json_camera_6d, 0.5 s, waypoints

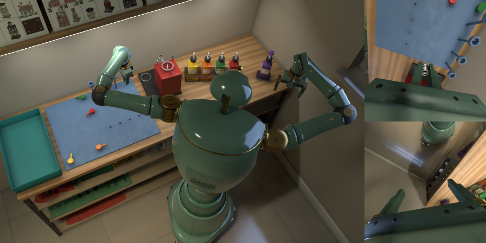R 525 -150 1643, -4 55 83, -95 -29 15, 110. L -313 -228 1844, -3 55 84, -56 -70 44, 15. Base. Camera 2451, 4 -55 -83
{"right": {"position": [0.525, -0.150, 1.643], "rotation": [-0.323, 0.783, -0.532, -0.946, -0.289, 0.149], "gripper": 0.110}, "left": {"position": [-0.313, -0.228, 1.844], "rotation": [-0.828, 0.453, -0.330, -0.559, -0.704, 0.437], "gripper": 0.015}, "base": [0.000, 0.000, 0.000]}

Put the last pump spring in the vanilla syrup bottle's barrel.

{"right": {"position": [0.525, -0.150, 1.643], "rotation": [-0.323, 0.782, -0.532, -0.946, -0.289, 0.149], "gripper": 0.110}, "left": {"position": [-0.158, -0.323, 1.818], "rotation": [-0.828, 0.453, -0.331, -0.560, -0.705, 0.436], "gripper": 0.000}, "base": [0.000, 0.000, 0.000]}
